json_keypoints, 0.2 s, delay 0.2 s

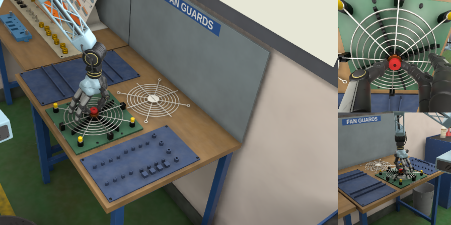R 594 38 64, -4 0 -100, -99 10 4, 28, tips 0 -27 176, 30 95 176, 0 25 178, -30 95 176. Camera -142 -1101 1164, 57 53 -63, 74 -67 11
{"arm": {"points": [598.1, 38.1, 184.2, 617.6, 36.0, 63.4, 569.6, 40.6, 65.2], "thumb": [0.0, -26.5, 175.7], "index": [30.3, 94.9, 175.7], "middle": [0.0, 25.0, 178.4], "ring": [-30.3, 94.7, 176.3]}}

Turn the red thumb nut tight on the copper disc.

{"arm": {"points": [597.1, 36.6, 185.1, 607.5, 30.1, 64.6, 579.9, 48.8, 65.8], "thumb": [0.0, -17.6, 172.7], "index": [30.3, 95.7, 175.6], "middle": [0.0, 9.8, 173.0], "ring": [-30.3, 94.4, 175.8]}}
